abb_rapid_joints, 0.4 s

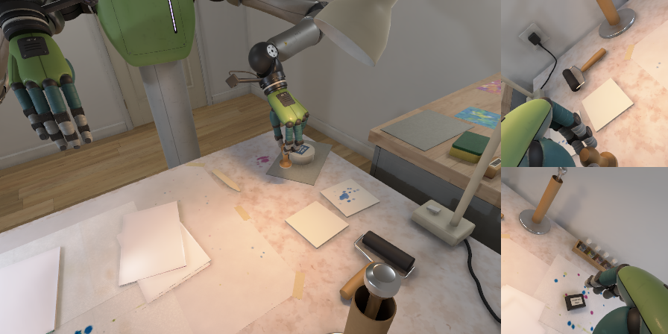R joints 58 33 -38 105 44 -97 33, 594 -171 332, 0 0 -100, 99 17 0, 96, tips 15 -12 123, 21 106 124, 4 106 125, -13 107 122, -28 104 102. L joints 54 54 -73 114 30 -76 76, 530 233 134, 1 0 -100, -98 -22 -1, 16, tips 15 -30 124, 24 -60 126, 6 -61 125, -10 -42 56, -22 -42 51. Camera 1101 -39 539, -77 24 -59, 34 94 -7
T_ROB_R: MoveAbsJ [58.4,33.0,-37.7,104.8,44.2,-96.8,33.1], vmax, fine, tool0;
T_ROB_R: g_MoveTo 96.0;
T_ROB_R: Set_thumb [14.9,-11.9,123.1];
T_ROB_R: Set_index [21.1,105.6,124.2];
T_ROB_R: Set_middle [3.9,106.2,125.3];
T_ROB_R: Set_ring [-12.6,106.7,121.6];
T_ROB_R: Set_little [-28.2,104.3,102.2];
T_ROB_L: MoveAbsJ [53.9,53.7,-73.0,114.4,29.7,-75.6,76.5], vmax, fine, tool0;
T_ROB_L: g_MoveTo 15.7;
T_ROB_L: Set_thumb [14.8,-29.8,123.9];
T_ROB_L: Set_index [23.7,-59.9,125.9];
T_ROB_L: Set_middle [5.6,-61.0,125.2];
T_ROB_L: Set_ring [-10.1,-42.3,56.0];
T_ROB_L: Set_little [-21.9,-41.6,50.9];

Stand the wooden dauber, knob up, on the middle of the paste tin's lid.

T_ROB_L: MoveAbsJ [47.8,68.0,-71.6,124.2,28.3,-71.5,80.6], vmax, fine, tool0;
T_ROB_L: g_MoveTo 1.0;
T_ROB_L: Set_thumb [16.2,-40.2,121.1];
T_ROB_L: Set_index [22.6,-53.8,124.1];
T_ROB_L: Set_middle [5.9,-56.0,122.8];
T_ROB_L: Set_ring [-10.6,-41.8,56.7];
T_ROB_L: Set_little [-21.4,-41.3,51.4];
